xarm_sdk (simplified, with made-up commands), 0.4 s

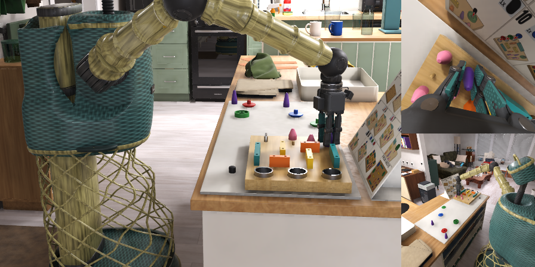R 808 -367 68, 1 0 -100, 33 -94 1, 22. Base. Camera 577 -1916 562, -10 95 -30, 100 10 -2
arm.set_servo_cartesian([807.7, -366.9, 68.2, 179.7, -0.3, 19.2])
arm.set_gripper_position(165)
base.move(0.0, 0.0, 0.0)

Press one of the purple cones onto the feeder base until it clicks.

arm.set_servo_cartesian([806.8, -366.6, 63.7, 179.9, 0.1, 19.2])
arm.set_gripper_position(294)
base.move(0.0, 0.1, 0.0)
